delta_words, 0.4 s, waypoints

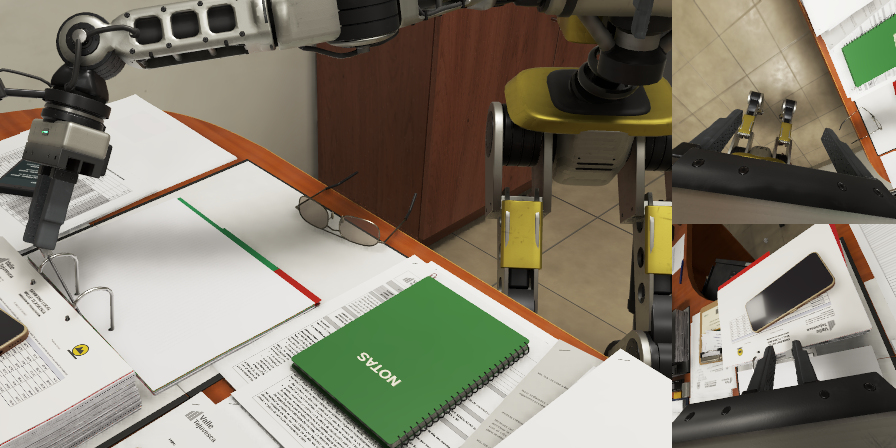R -313 477 667, -25 77 -58, -63 33 71, 24. L 372 282 762, 0 100 0, -100 0 7, 110. Camera 1337, 0 57 82, 100 0 0

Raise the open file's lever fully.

R right 4 up 7 near 5 tipaway 1 tipleft 1 close 1 L right 0
